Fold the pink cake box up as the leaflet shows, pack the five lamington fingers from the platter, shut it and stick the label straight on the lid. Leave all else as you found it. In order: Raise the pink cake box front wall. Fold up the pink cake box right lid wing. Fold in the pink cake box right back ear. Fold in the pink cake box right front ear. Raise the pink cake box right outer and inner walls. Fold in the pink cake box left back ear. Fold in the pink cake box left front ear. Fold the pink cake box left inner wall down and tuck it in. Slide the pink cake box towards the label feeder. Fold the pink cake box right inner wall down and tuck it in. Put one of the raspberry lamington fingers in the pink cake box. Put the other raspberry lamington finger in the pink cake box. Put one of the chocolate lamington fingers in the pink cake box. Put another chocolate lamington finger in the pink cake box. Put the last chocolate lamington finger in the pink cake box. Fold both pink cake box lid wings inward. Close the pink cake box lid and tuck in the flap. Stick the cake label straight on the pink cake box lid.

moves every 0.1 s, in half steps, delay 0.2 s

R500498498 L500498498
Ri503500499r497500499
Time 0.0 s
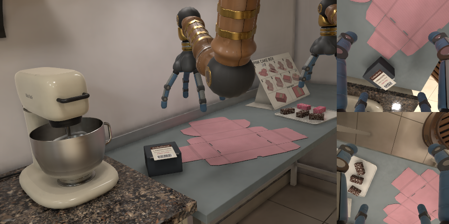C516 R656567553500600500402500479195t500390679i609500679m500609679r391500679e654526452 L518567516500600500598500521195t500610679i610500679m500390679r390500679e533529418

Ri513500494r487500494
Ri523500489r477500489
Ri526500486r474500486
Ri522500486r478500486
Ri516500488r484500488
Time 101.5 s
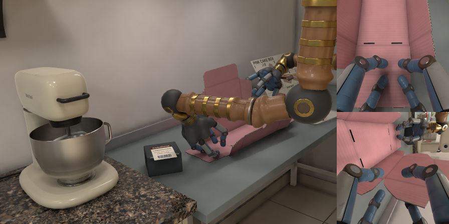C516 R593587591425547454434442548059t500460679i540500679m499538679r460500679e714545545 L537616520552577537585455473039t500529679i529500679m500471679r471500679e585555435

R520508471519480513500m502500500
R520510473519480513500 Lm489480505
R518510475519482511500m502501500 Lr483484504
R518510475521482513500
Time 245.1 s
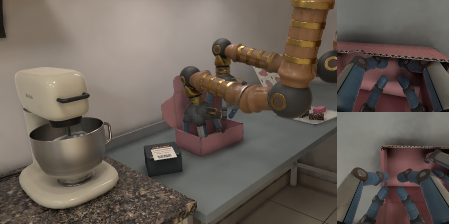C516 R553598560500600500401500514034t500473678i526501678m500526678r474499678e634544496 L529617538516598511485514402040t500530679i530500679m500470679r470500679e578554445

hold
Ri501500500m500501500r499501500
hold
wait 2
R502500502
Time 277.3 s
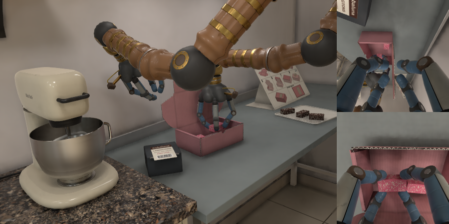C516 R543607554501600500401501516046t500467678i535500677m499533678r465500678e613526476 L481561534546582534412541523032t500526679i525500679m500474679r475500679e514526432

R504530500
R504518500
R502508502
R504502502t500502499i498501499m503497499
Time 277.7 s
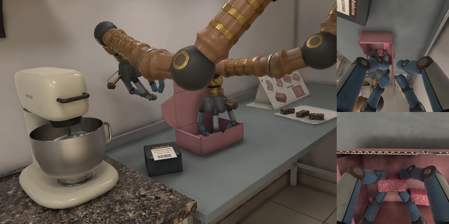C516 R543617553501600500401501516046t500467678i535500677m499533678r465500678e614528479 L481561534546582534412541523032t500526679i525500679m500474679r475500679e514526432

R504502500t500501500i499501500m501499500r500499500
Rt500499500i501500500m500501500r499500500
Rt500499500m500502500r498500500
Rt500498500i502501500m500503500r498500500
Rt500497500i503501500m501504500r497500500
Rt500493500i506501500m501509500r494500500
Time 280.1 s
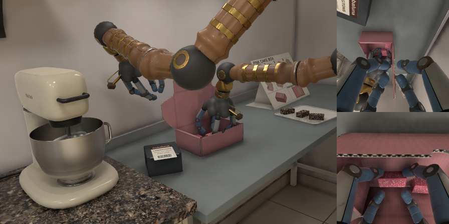C516 R540615559479593530404475512063t500459679i542500679m500542679r459500679e632536471 L481561534547582534412541523032t500526679i525500679m500474679r475500679e514526432

R496496506517500513500t500503499i496500499m500496499r504500499e508490473
R500498502t500502500i498500500m500499500r501500500
R502500500504500502500
Rt500504499i495500499m500496499r504500499
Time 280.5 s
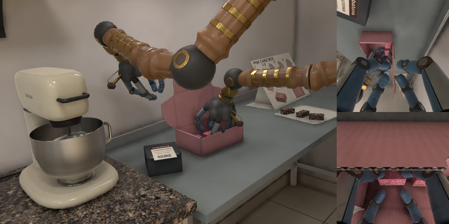C516 R538614561469585543407463508057t500462679i538500678m500539678r462500678e640537467 L481560534547582534412541523032t500526679i525500679m500474679r475500679e514526432

Rt500501500i499500500m500501500r499500500
Rt500503499i495500499m500496499r504500499
Rt500498501i501500501m500500501r500500501
R504498498
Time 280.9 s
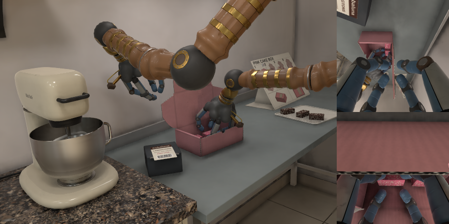C516 R538614561469585544407463507053t500465678i535500678m500537678r463500678e640537466 L481561534547582534412541523032t500526679i525500679m500474679r475500679e514526432

hold
R504498500
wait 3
R504478498494500496500t500499500i501500500m500501500r499500500
R506458496490500493500t500498500i502500500r498500500e465482492
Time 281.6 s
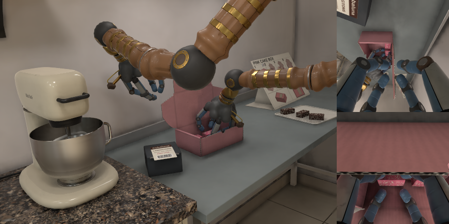C516 R538614561469585544407463507054t500463679i536500679m500537679r463500679e641537466 L481561534547582534412541523032t500526679i525500679m500474679r475500679e514526432

R509442491483500489500
R515432487479500485500t500498500i503500500m500502500r498500500
R528426492477500483500i502500500
R540428499475500482500t500499500i502500500m500502500r498500500e438464500
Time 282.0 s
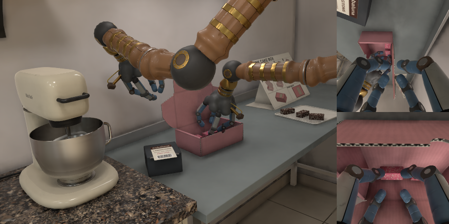C516 R539607560474589537406468510056t500462679i538500679m500538679r462500679e635534464 L481561534547582534412541523032t500526679i525500679m500474679r475500679e514526432

R555446509479508485500
R563464514483516491500
R568480522488524495500
R568490528492530497500t500499500e480486499
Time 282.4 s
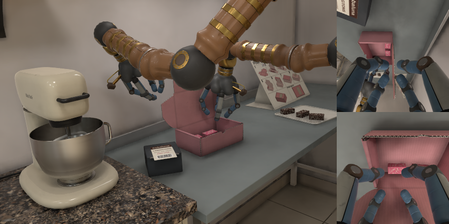C516 R547593559485596522403481516060t500461679i540500679m500540679r460500679e625528463 L481561534547582534412541523032t500526679i525500679m500474679r475500679e514526432

R568496530494532498500
R570496530494532500500
R570496534496532500500
R568498536496530500500t500499500i501500500m500501500r499500500
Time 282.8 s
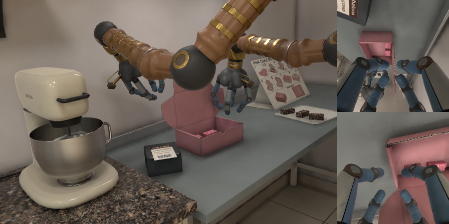C516 R561590564490598518408484537061t500460679i540500679m500540679r460500679e622526462 L481560534547582534412541523032t500526679i525500679m500474679r475500679e514526432

R572498535494530500500e477492514
R576498533494532500500
R574500531496532498500
R574502531496532498500i501500500m500501500
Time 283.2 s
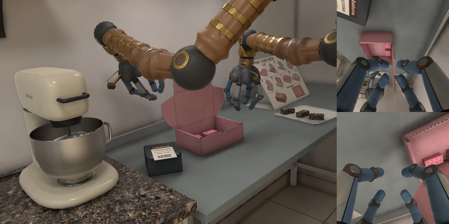C516 R577590572493599516420485558062t500459679i540500679m500541679r459500679e620525464 L481561534547582534412541523032t500526679i525500679m500474679r475500679e514526432

R574502531494532500500
R574502533494530500500
R576504535496530500500
R578506533496532500500t500499500r499500500
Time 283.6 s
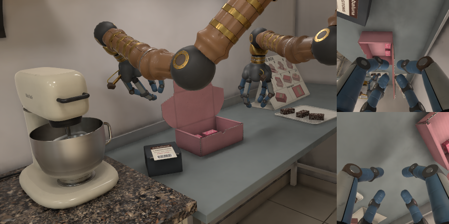C516 R593590579496599513436488576063t500459679i541500679m500541679r459500679e616524467 L481561534546582534412541523032t500526679i525500679m500474679r475500679e514526432

R578506533496532500500
R578510535494530500500
R581512537494530500500
R583512539496532500500i501500500m500501500r499500500
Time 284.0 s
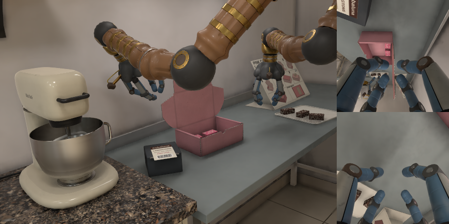C516 R609591586498599510457490590064t500458679i542500679m500542679r458500679e612524475 L481561534546582534412541523032t500526679i525500679m500474679r475500679e514526432

R581510539496532500500
R579510537496530500500
R581514537496530500500
R585518537496530500500
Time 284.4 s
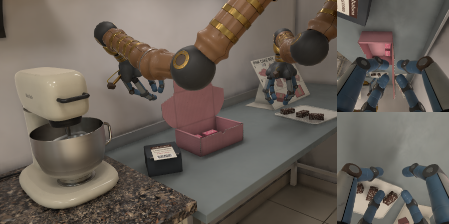C516 R627594595500600506479494598065t500458679i542500679m500542679r458500679e608526488 L481561534546582534412541523032t500526679i525500679m500474679r475500679e514526432

R587524537496528500500
R585528537496526500500
R574534533498522500500
R562538526498518500500
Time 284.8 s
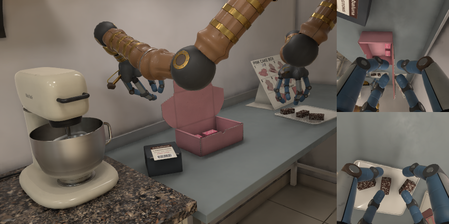C516 R644598603500600502502498600065t500458679i542500679m500542679r457500679e609530504 L481561534546582534412541523032t500526679i525500679m500474679r475500679e514526432

R543538517500510500500
R527534510502504500500
R512520505
R506506500
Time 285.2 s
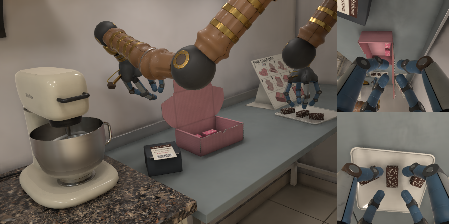C516 R658607609500600500515500599065t500458679i542500679m500542679r457500679e613533515 L481561534546582534412541523032t500526679i525500679m500474679r475500679e514526432

R504500500500500500500
hold
hold
hold
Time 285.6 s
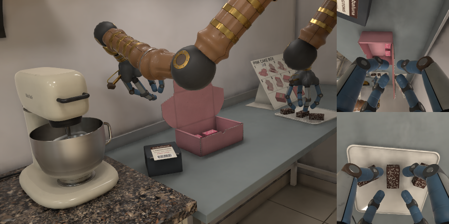C516 R659609609500600500516500599065t500458679i542500679m500542679r457500679e614534516 L481561534547582534412541523032t500526679i525500679m500474679r475500679e514526432

hold
R500512498
R498526498
R500530498
R502528498
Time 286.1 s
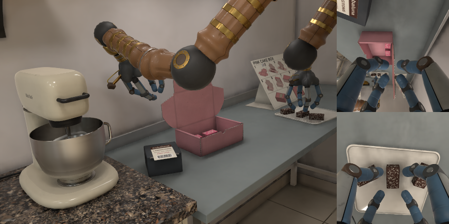C516 R659610609500600500516500599065t500458679i542500679m500542679r457500679e614534516 L481561534547582534412541523032t500526679i525500679m500474679r475500679e514526432

R504522500
R502512500
hold
R502500500
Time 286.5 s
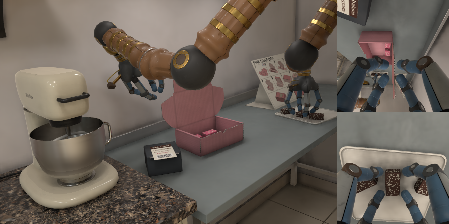C516 R659616609500600500516500599065t500458679i542500679m500542679r457500679e615535515 L481561534546582534412541523032t500526679i525500679m500474679r475500679e514526432

Rt500504500i496500500m500497500r503500500
Rt500506500i494500500m500495500r505500500
Rr505500500
Rt500506500i494500500m500495500r505500500
Rt500506500i494500500m500495500r505500500
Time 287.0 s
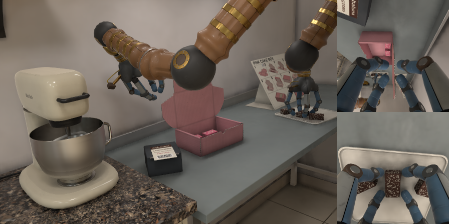C516 R658617609500600500516500599060t500461679i540500679m500540679r459500679e615535515 L481561534547582534412541523032t500526679i525500679m500474679r475500679e514526432

Rt500501500i499500500m500495500r505500500
Rt500502499i497499499m500499500r501500500
Rt500505498i493499497m500495498r505500498
Rt500507497i491499496m499494497r506500497
hold
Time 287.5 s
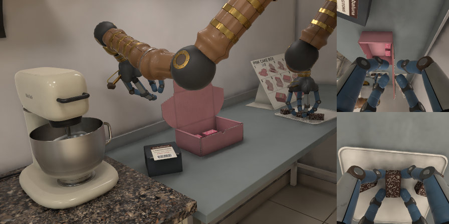C516 R658617609500600500516500599052t500465680i536501680m501536680r464500680e615535515 L481561534547582534412541523032t500526679i525500679m500474679r475500679e514526432

Rt500505498r505501498
R502496500i493496498
R502480500m499497499r503502499
R500462498
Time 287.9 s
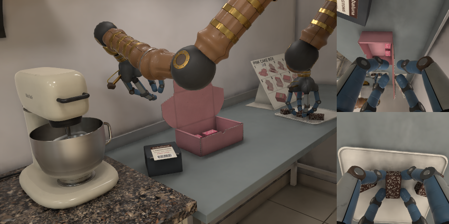C516 R658617609500600500516500599047t500467679i534503679m501533678r467499678e615535515 L481561534547582534412541523032t500526679i525500679m500474679r475500679e514526432

R494450494500496500500i493495497
R487446491500490500500
R465448478500480500500
R444450466498474500500
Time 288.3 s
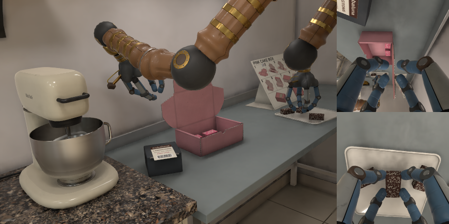C516 R658610609500600500515500599046t500467679i534502679m501533678r467500678e614534514 L481561534547582534412541523032t500526679i525500679m500474679r475500679e514526432

R427456459498470500500
R421466457500470500500
R425476459498470500500
R431484462498470500500
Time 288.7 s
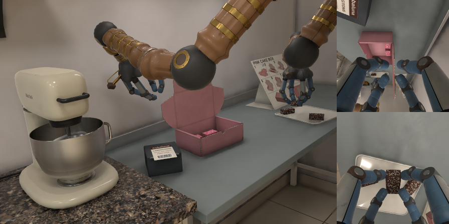C516 R646599602500600501496500600046t500467679i534502679m500532677r468500678e610531504 L481561534547582534412541523032t500526679i525500679m500474679r475500679e514526432

R438488468498470500500
R442490470498470502500
R444490470498470502500
R444490470500470500500
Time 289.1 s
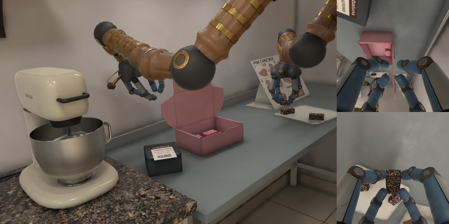C516 R630594594501600501473500596046t500467679i534502679m500532677r468500678e610529491 L481561534547582534412541523032t500526679i525500679m500474679r475500679e514526432

R444490472500470500500
R446492471500470502500
R450492473498472502500
R450492473498472500500
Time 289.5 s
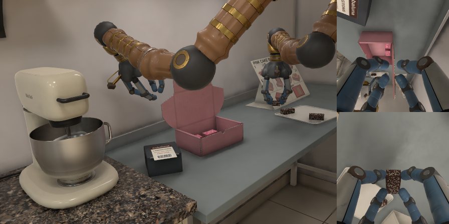C516 R617592587501600501452500588046t500467679i534502679m500532677r468500678e612528483 L481561534547582534412541523032t500526679i525500679m500474679r475500679e514526432

R448492473500470500500
R446492471500470502500
R448492471498470502500
R448494471498470500500
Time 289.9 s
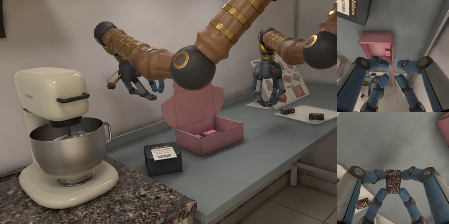C516 R605591581501600501433500574046t500467679i534502679m500532677r468500678e615528477 L481561534547582534412541523032t500526679i525500679m500474679r475500679e514526432

R446496471500470500500
R444496470500470502500
R444498468500470502500
R442500466500470502500
